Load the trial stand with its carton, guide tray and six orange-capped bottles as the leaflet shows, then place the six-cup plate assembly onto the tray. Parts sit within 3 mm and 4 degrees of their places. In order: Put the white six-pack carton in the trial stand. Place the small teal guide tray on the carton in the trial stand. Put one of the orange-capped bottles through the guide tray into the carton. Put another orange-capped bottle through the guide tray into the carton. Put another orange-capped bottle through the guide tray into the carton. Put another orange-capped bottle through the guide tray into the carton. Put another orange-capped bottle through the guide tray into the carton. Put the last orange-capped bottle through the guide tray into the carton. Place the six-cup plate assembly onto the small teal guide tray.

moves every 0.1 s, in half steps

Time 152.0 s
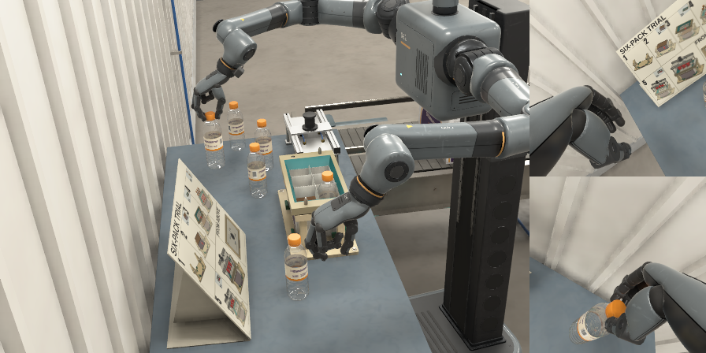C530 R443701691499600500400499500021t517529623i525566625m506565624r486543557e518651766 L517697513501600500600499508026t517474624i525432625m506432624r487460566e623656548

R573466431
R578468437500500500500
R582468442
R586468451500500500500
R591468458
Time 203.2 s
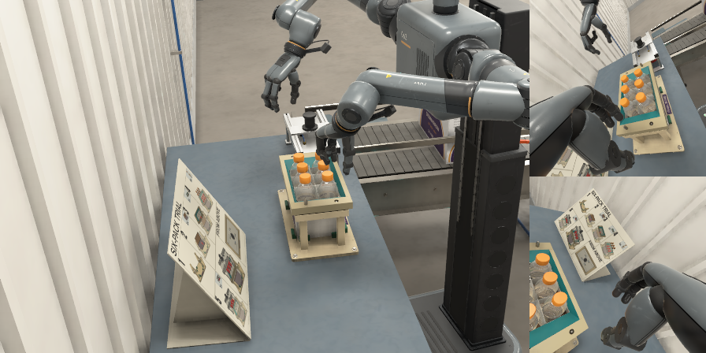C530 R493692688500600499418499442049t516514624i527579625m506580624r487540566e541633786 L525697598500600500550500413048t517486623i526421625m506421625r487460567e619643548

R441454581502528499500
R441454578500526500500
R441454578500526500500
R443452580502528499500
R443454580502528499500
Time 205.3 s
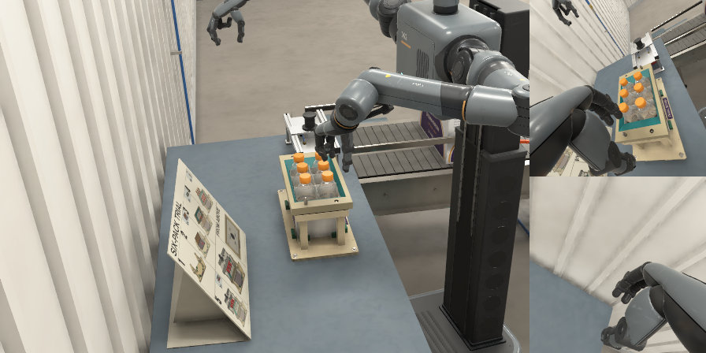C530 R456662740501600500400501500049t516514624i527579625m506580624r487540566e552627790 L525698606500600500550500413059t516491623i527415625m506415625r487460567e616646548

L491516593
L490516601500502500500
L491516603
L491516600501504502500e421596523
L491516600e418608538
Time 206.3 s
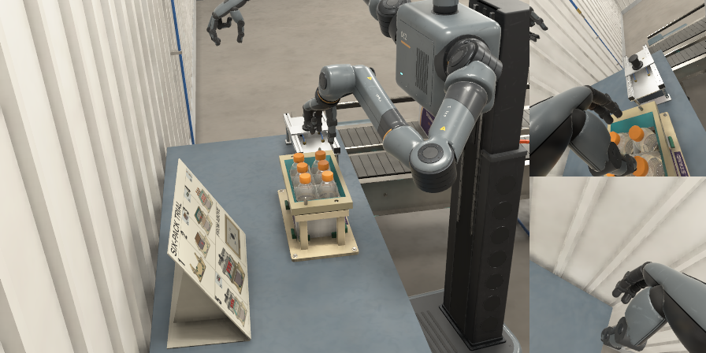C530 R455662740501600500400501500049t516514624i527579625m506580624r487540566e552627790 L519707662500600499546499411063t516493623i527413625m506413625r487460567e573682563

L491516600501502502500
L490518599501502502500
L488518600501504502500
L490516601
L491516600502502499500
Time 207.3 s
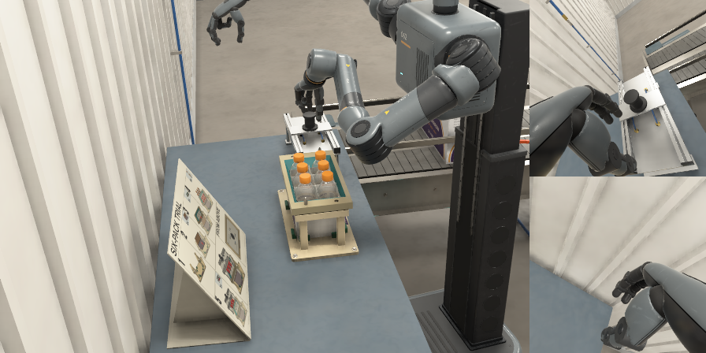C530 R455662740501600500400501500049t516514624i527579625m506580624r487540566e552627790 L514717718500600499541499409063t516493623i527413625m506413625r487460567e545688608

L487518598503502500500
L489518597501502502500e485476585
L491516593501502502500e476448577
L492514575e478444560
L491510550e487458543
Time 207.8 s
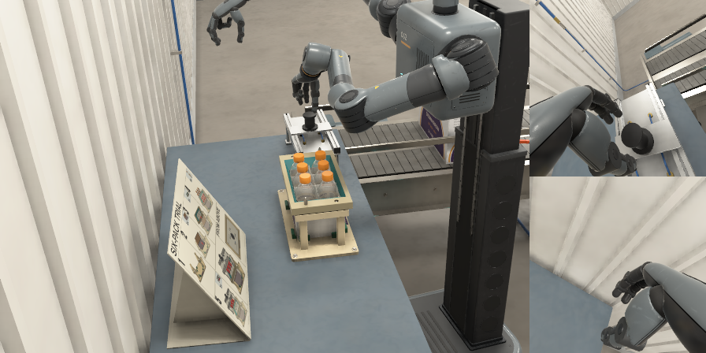C530 R455662740501600500400501500049t516514624i527579625m506580624r487540566e552627790 L512721743500600498539499408063t516493623i527413625m506413625r487460567e540678631

L493504523e496480521
Le498494504
hold
hold
hold
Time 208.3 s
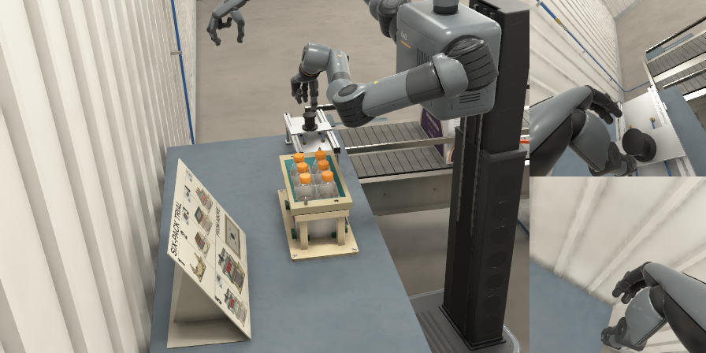C530 R455662740501600500400501500049t516514624i527579625m506580624r487540566e552627790 L512721744500600500540500408063t516493623i527413625m506413625r487460567e539675634

L498500501
L501510502e498496501
L503526500e496490501
L503538500e494486499
L503546500e496488501
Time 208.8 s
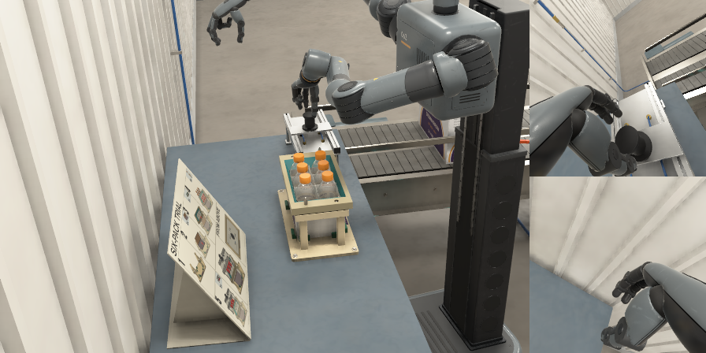C530 R456662740501600500400501500049t516514624i527579625m506580624r487540566e552627790 L512727745499600500540500408063t516493623i527413625m506413625r487460567e539674634

L502544499e495486504
L502536499e495484504
L499524498e496486505
hold
hold
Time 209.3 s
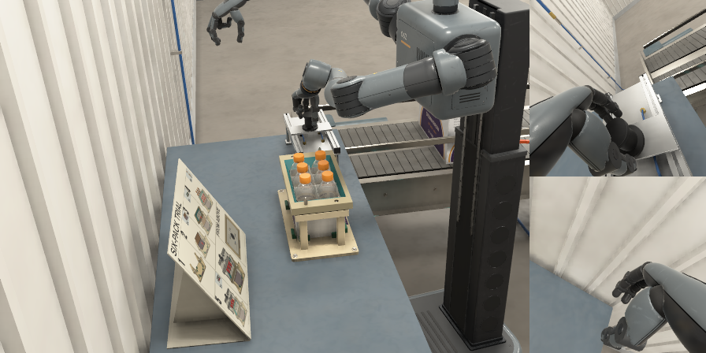C530 R455662740501600500400501500049t516514624i527579625m506580624r487540566e552627790 L512734744500600500540500408063t516493623i527413625m506413625r487460567e538670635

hold
Lt500495500i500501500m500503500
Lt500490500i499507500m500509500
Lt500487500i499511500m500512500
Lt500489500i499511500m500512500
Lt500490500i499512500m500513500
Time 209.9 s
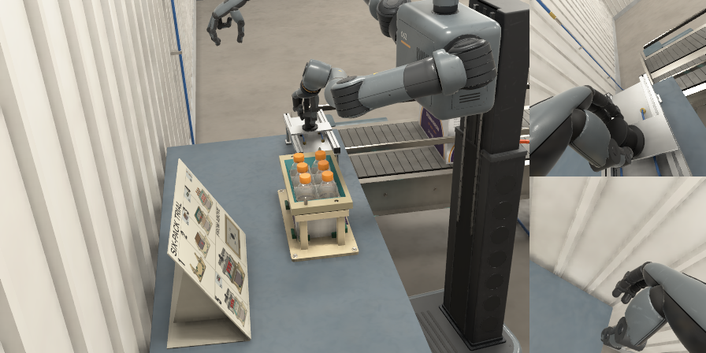C530 R455662740501600500400501500049t516514624i527579625m506580624r487540566e552627790 L512734744500600500540500408037t516479624i526425625m506427625r487460567e538670635

Lt500491500i499513500m500513500
Lt500502500i499511500m500508500
Lt501495498i500501498m500500498r500500499
Lt502482495i500505497m500504496r500500497
L502500499t503470491i499510496m500509495
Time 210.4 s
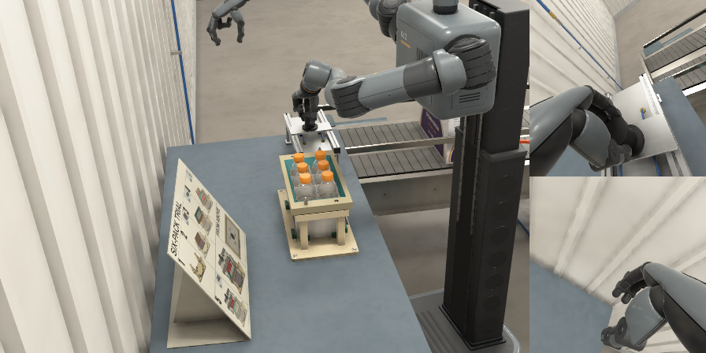C530 R455662740501600500400501500049t516514624i527579625m506580624r487540566e552627790 L512735744500600500540500408027t516476623i525432624m506435623r487460565e538670634

Lt503471491i499512497m500510496r500500497
Lt503471490i499515496m500513495r500500497
Lr500500497
Lr500500497
Lr500500497
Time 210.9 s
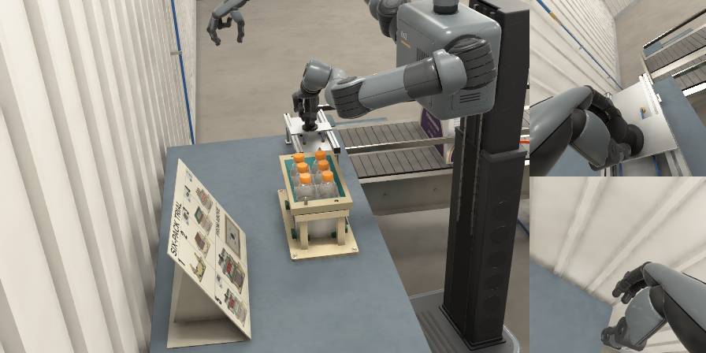C530 R455662740501600500400501500049t516514624i527579625m506580624r487540566e552627790 L512735744499600500540500408025t516475623i525432624m506435624r487460560e538671634

L500496503
L500478503r500499498e493476500
L500456503e486448501
L501428502e480410503
L502398499t504472491i499516495m500514494r500499499e481402502
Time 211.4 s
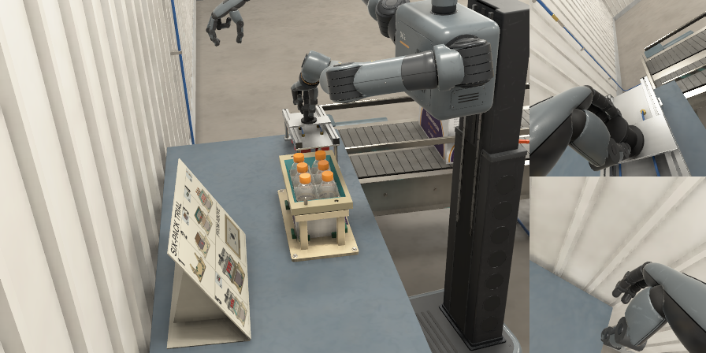C530 R455663741501600500400501500049t516514624i527579625m506580624r487540566e552627790 L512725745499600500540500408025t516474623i525431625m506434624r487459558e535660634

Re502494499 L504382499e491420495
L505378496e493432490
L503382490e497434487
L501384482
L499390466
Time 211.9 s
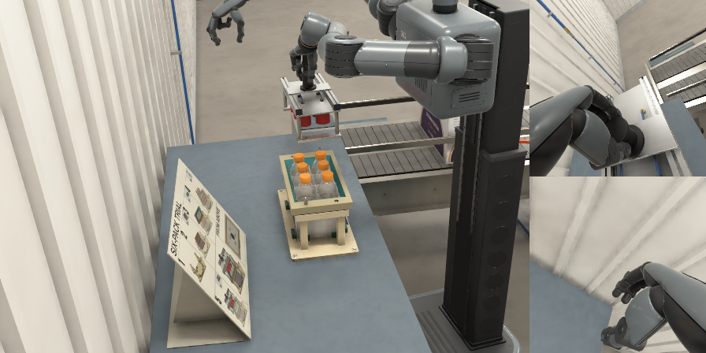C530 R455662741501600500400501500049t516514624i527579625m506580624r487540566e552626790 L512695742499600500540500408025t517474623i525431625m506434624r487458557e533642630

L500398447
L500414424
L500430409500502500500
L501450396500502500500e511486403
L499468390e519492397
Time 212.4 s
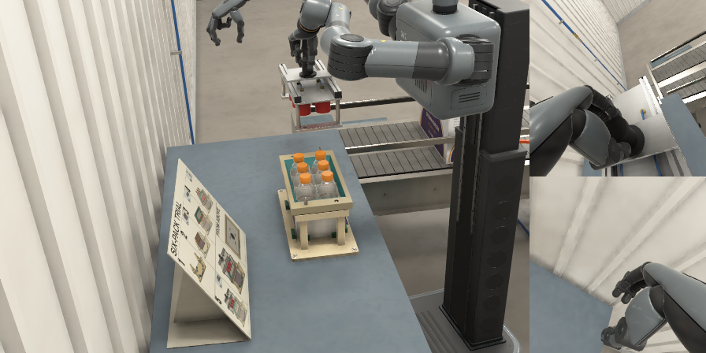C530 R455662740501600500400501500049t516514624i527579625m506580624r487540566e552626790 L512679720499600501539501408025t517474623i525431625m506434624r487458557e534635610

L499480390502500499500e526500396
L499484390e535502398
L500486389500502500500e541506403
L500488389500502500500e549506407
L500488389e557506410
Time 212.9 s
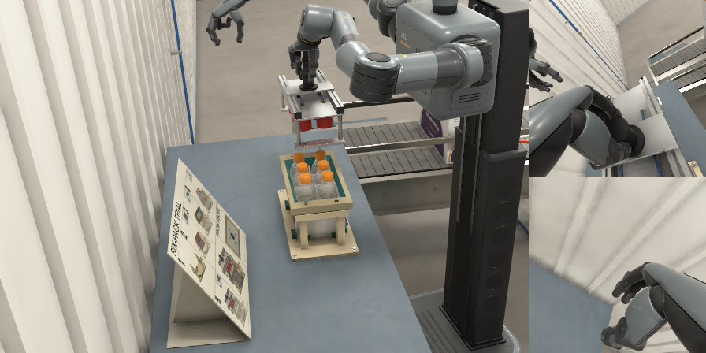C530 R455662740501600500400501500049t516514624i527579625m506580624r487540566e552626790 L511677690499600503538503408025t517474623i525431625m506434624r487458557e545637582

L500488392500500500500e564506416
L500488392500500500500e570504421
L500488392502502499500e575500430
L500496392e578502437
L500508399500500500500e575506447
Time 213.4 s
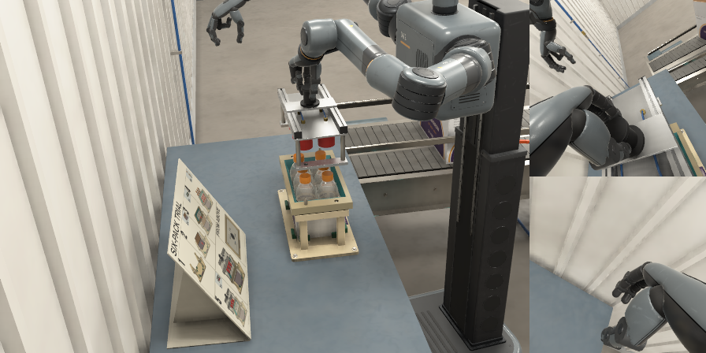C530 R455662740501600500400501500049t516514624i527579625m506580624r487540566e552626790 L511677660498600504537504407025t517474623i525431625m506434624r487458557e564639561

L500526424500500500500e558510463
L500542454e536516478
L500542480e514514492
L498528494e505510496
L502510499e502506499
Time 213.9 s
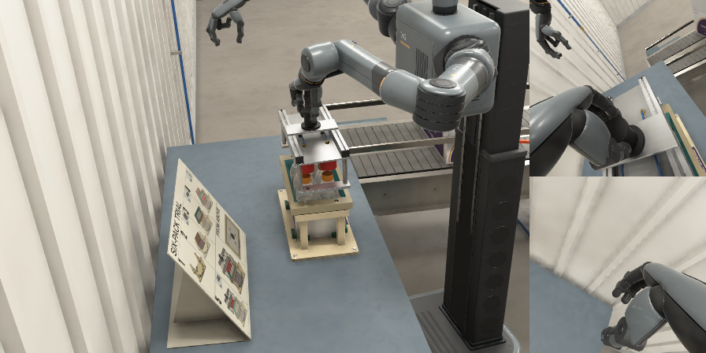C530 R455662740501600500400501500049t516514624i527579625m506580624r487540566e552626790 L511688651499600504537504407025t517475623i525431625m506434624r487458557e573643555

L503496500e500500500
Le500496500
hold
hold
hold
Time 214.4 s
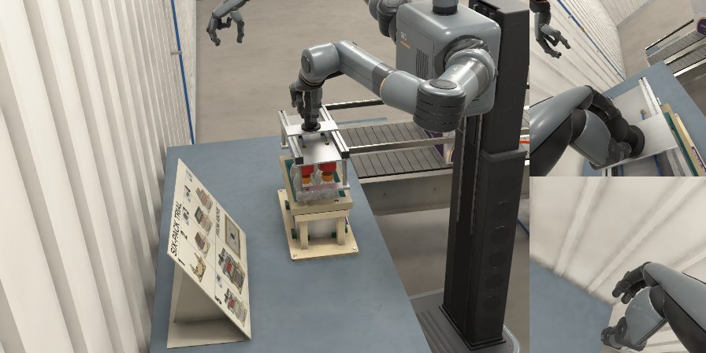C530 R455662740501600500400501500049t516514624i527579625m506580624r487540566e552626790 L511688651499600504537504407025t517475623i525431625m506434624r487458557e573643555

hold
hold
L506488501
hold
hold
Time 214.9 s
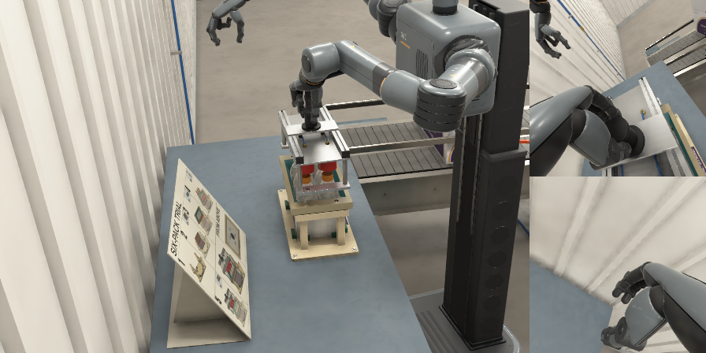C530 R455662740501600500400501500049t516514624i527579625m506580624r487540566e552626790 L511688651499600504537504407025t517475623i525431625m506434624r487458557e573643555

hold
L503494500
L502496499502502499500t502472490i499517495m500513495r500499500
L502498499502504499500
L502498499500504500500
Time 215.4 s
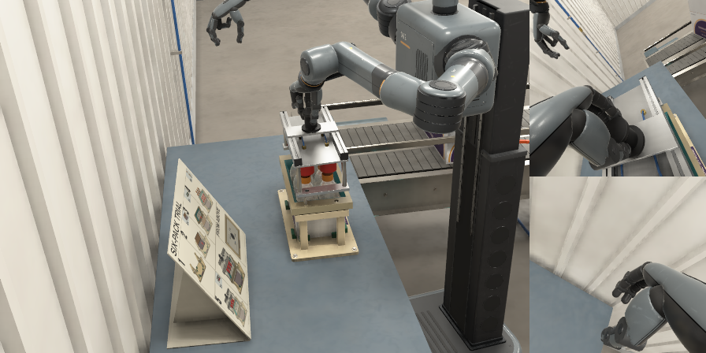C530 R455662740501600500400501500049t516514624i527579625m506580624r487540566e552626790 L511689651499600504535504406025t516474623i525431625m506434625r486457557e573644555

L502498499500504500500
L502496499
hold
hold
L504490499
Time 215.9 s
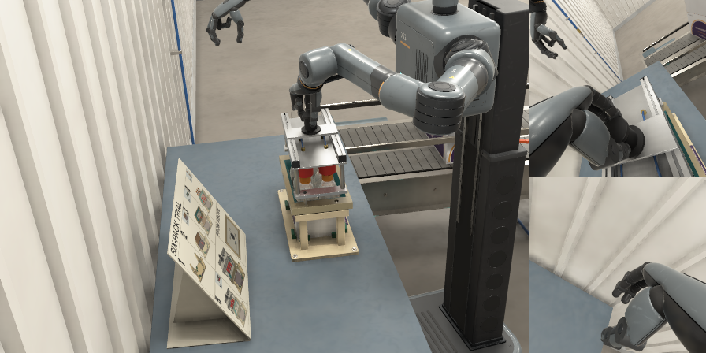C530 R455662740501600500400501500049t516514624i527579625m506580624r487540566e552626790 L511690650500600504534504406025t516474623i525431625m506434625r486457557e573645555

L504490499501502502500
L503490500
L501490502500500500500
hold
hold
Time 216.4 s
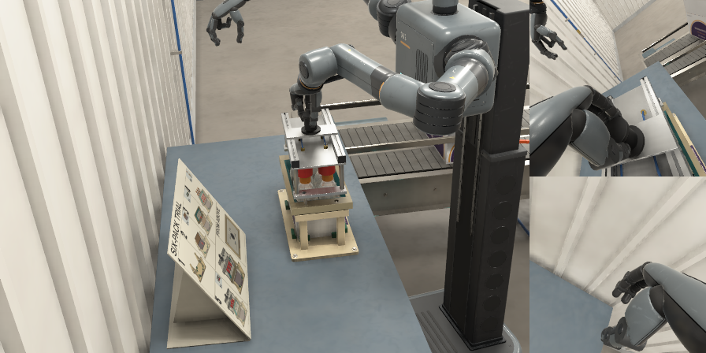C530 R455662740501600500400501500049t516514624i527579625m506580624r487540566e552626790 L511690650499600505533505406025t515474623i525431625m506434625r486457557e573645555

L503492500
L504492499500498500500
hold
L503492500501498502500
L503492500501498502500
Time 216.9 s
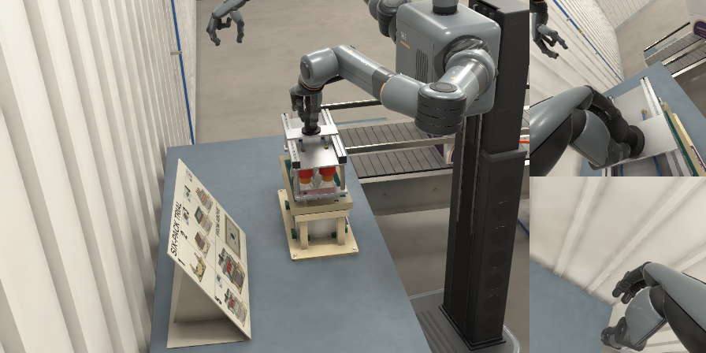C530 R455662740501600500400501500049t516514624i527579625m506580624r487540566e552626790 L511691650499600505535505406025t515474623i525431625m506434625r486457557e574645555

L503494500500498500500t505472490m500514494
L503498500498498501500
L504504502
L504510502
L503514500
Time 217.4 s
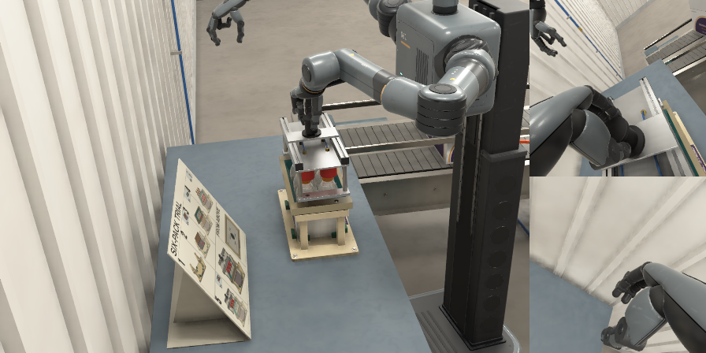C530 R455662740501600500400501500049t516514624i527579625m506580624r487540566e552626790 L511693650498600504535505407025t517474623i526431625m506434625r486457557e574646555

L502520499
L502526496
L498520491t503475491i498519494
hold
L499514488
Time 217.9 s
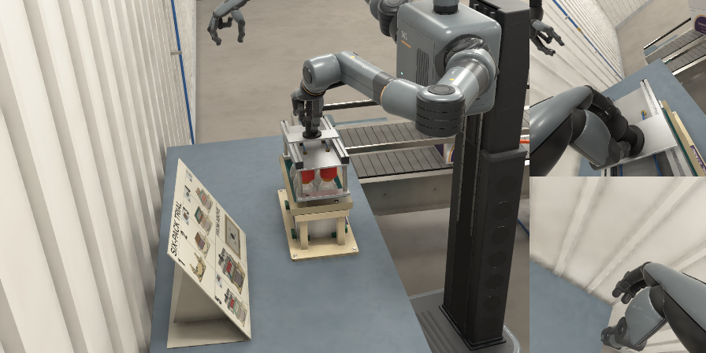C530 R456662741501600500400501500049t516514624i527579625m506580624r487540566e553626790 L511695652497600504535505406025t517472622i526429625m506433625r486457557e573647555

R498498494 L500514487
L500512487
L497500487
L497488487e506488498
L496478488e504484499
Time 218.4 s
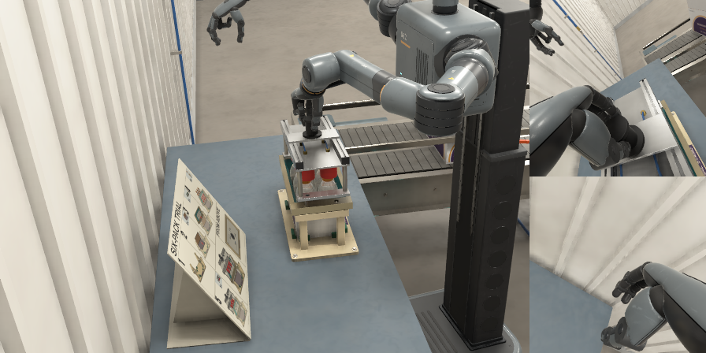C530 R455662741501600500400501500049t516514624i527579625m506580624r487540566e552627790 L511694651499600504535504406025t517473622i526429625m506433625r486457557e573646555

L497470490503498500500e506486498
L501474494e504490499
Le503498498
hold
R504500505
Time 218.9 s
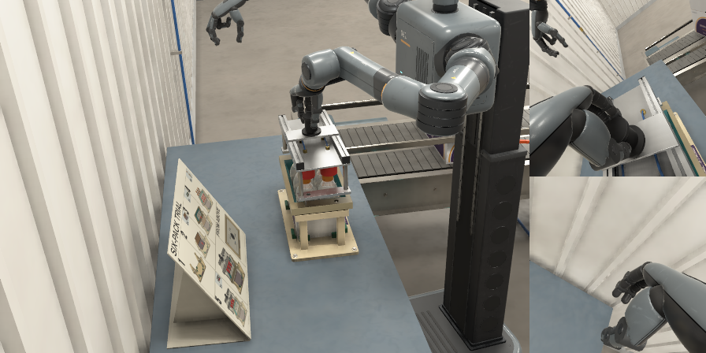C530 R455662740501600500400501500049t516514624i527579625m506580624r487540566e552625790 L511692650498600505536505407025t517474623i526431625m506435625r486457557e574645554

R504502505
hold
L503488500500502500500
R503498498 L503486500t502473491
L501486502500502500500
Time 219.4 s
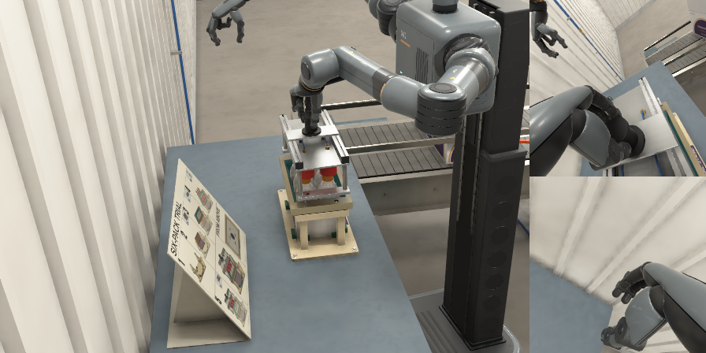C530 R455662740501600500400501500049t516514624i527579625m506580624r487540566e553625790 L511691650499600505535505406025t517474623i526431625m506435625r486457557e574645555

L500486500500504500500
L500486500
L501486502498504501500
R503498500
hold
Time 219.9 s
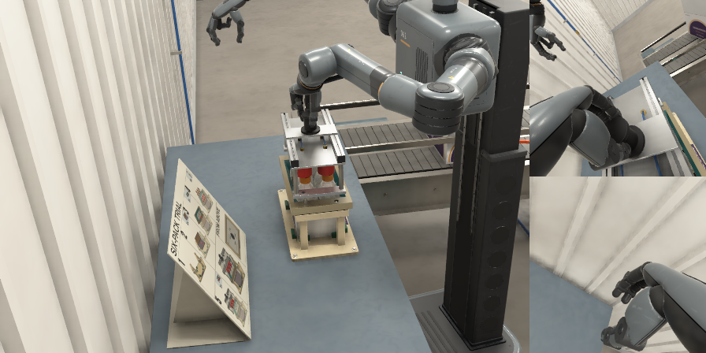C530 R455662740501600500400501500049t516514624i527579625m506580624r487540566e552625790 L510690650499600504532504405025t516475623i525431625m506435625r486457557e573645555

L503490500
hold
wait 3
L504492499500498500500
hold
L503492500503498500500
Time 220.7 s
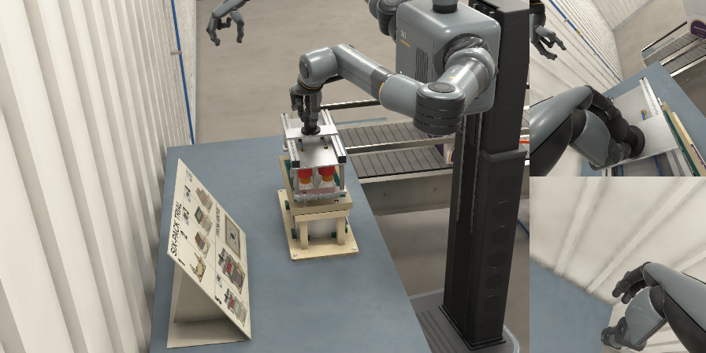C530 R455662740501600500400501500049t516514624i527579625m506580624r487540566e552625790 L511691650499600504533504406025t516475623i525431625m506435625r486457557e573645555

L503492500503498500500
L504494499500498500500
L503500500
L503504500
L503508500e502502499
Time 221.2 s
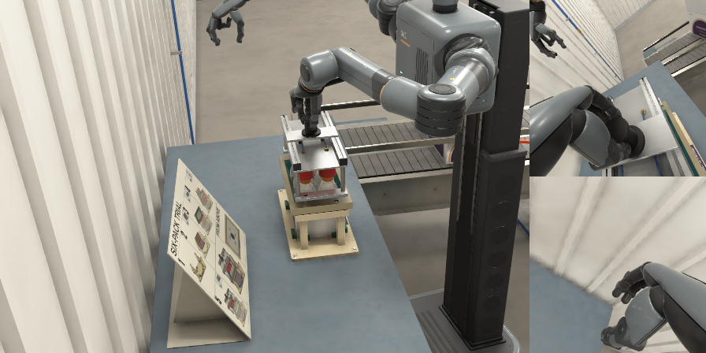C530 R455662740501600500400501500049t516514624i527579625m506580624r487540566e552625790 L511693650499600505534505406025t516475623i525431625m506435625r486457557e574646555

L503512500e502504499
L503514500e502502499
L503512500e498504501
L503504500e500502500
hold
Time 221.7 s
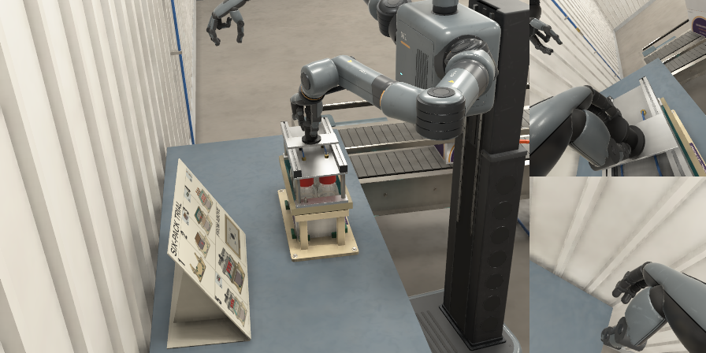C530 R455662740501600500400501500049t516514624i527579625m506580624r487540566e552626790 L511697650498600505534505406025t516475623i525432624m506435624r486457557e574647555

hold
hold
L502490499
hold
L500492500
hold
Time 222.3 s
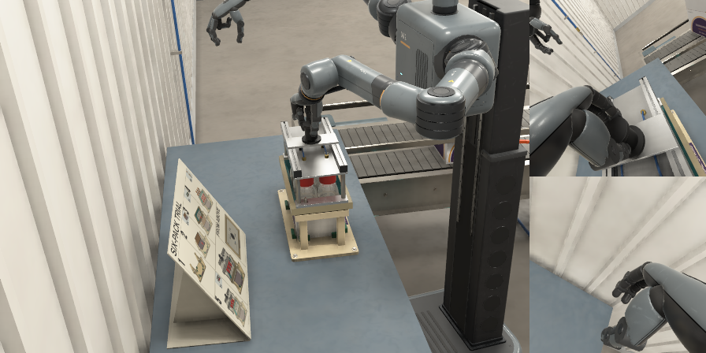C530 R455662740501600500400501500049t516514624i527579625m506580624r487540566e552626790 L511697650499600505534505406025t516475623i525432624m506435624r486457557e574647555

L503490500
hold
hold
hold
L503500500t503480495i499512497m500510496
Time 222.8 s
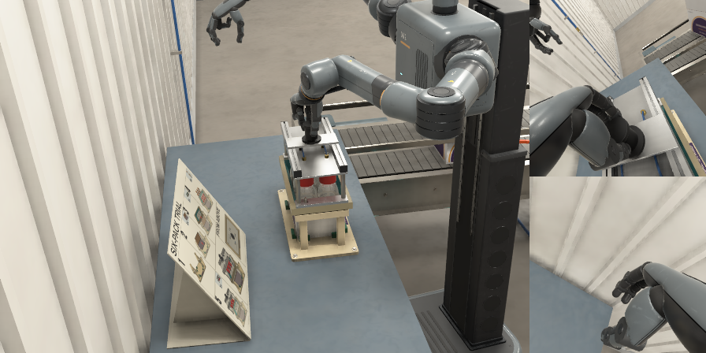C530 R455662740501600500400501500049t516514624i527579625m506580624r487540566e552626790 L511697650498600505534505406025t516475623i525432624m506435624r486457557e574647555

Lt501494499i500504499m500503499
Lt500501500i500499500m500499500
Lt500501500i500499500m500499500
Lt500501500i500498500m500498500
Lt500502500i500498500m500498500
L502500499t500505500i501494500m500492500r500501502
Lt501510500i501489500m500486499r500501505
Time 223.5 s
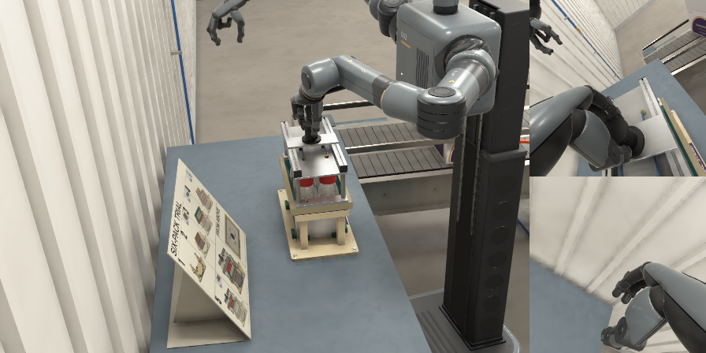C530 R456662740501600500400501500049t516514624i527579625m506580624r487540566e552626790 L511697650498600505534505406034t516479623i526427625m506430625r486457557e574647555

Lt501511500i501489500m500487499r500501505
Lt501507500i501494500m500492500r500501505
Lr500501504
Lr500501504
hold
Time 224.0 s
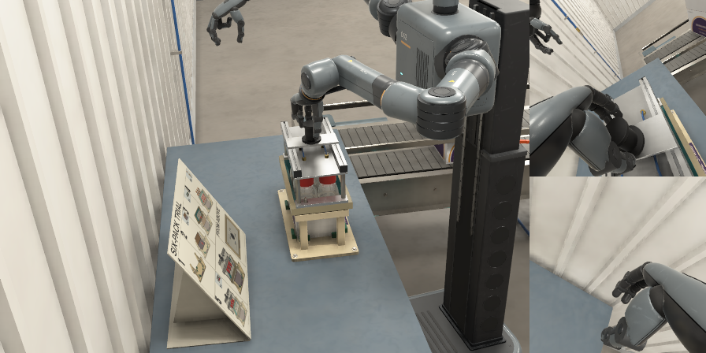C530 R455662740501600500400501500049t516514624i527579625m506580624r487540566e552626790 L511697650498600505534505406056t517489623i527417625m506417625r487459565e574647555

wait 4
L499500498
hold
L500500500
hold
hold
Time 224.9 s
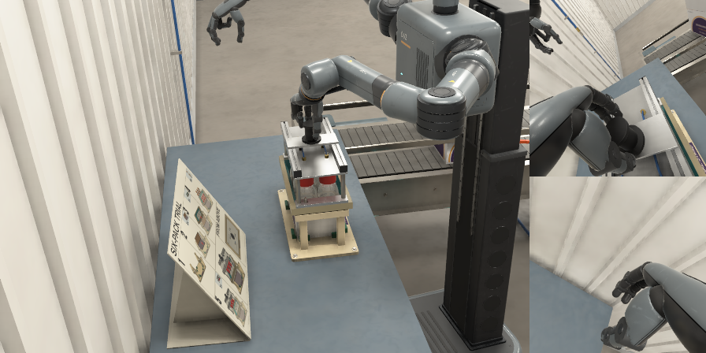C530 R455662740501600500400501500049t516514624i527579625m506580624r487540566e552626790 L511697650498600505534505406056t517489623i527417625m506417625r487459566e574647555

L500474500
L500446500
L500420500
L501406494
L504408469
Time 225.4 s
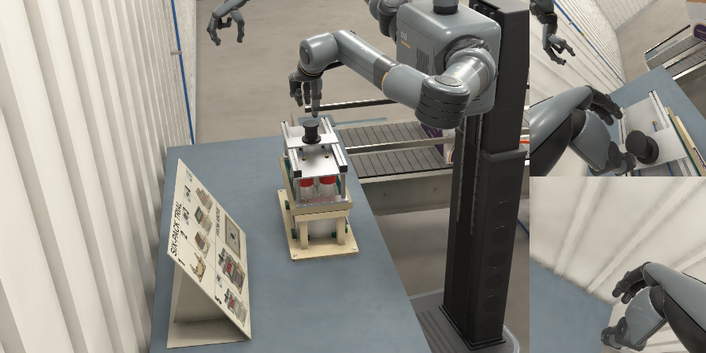C530 R455662740501600500400501500049t516514624i527579625m506580624r487540566e552626790 L511679649498600505534505406056t517489623i527417625m506417625r487459566e574642555

L506422440e546466485
L511442416e564470481
L512462405e569478482
L509476420
L506484442
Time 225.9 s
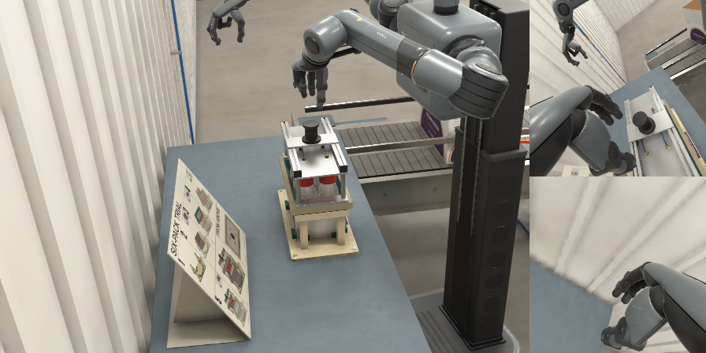C530 R456662740501600500400501500049t516514624i527579625m506580624r487540566e552626790 L514666627498600506534506406056t517489623i527417625m506417625r487459566e590635550

L502492470
hold
hold
hold
hold
